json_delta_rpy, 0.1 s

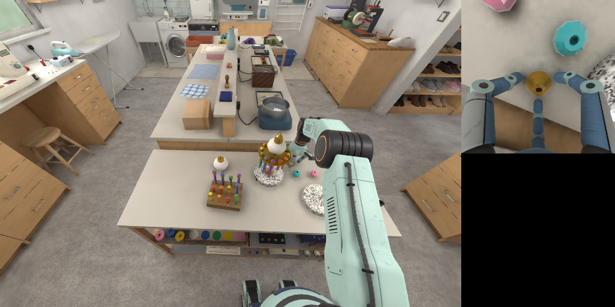R 629 -143 22, 0 0 -100, 0 100 0, 60, tips 0 -38 146, 33 19 146, -33 19 146. Base. Camera 51 210 742, 66 0 -75, 0 -100 0

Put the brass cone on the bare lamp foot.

{"arm": {"position": {"x": -0.5, "y": 0.1, "z": -3.3}}}
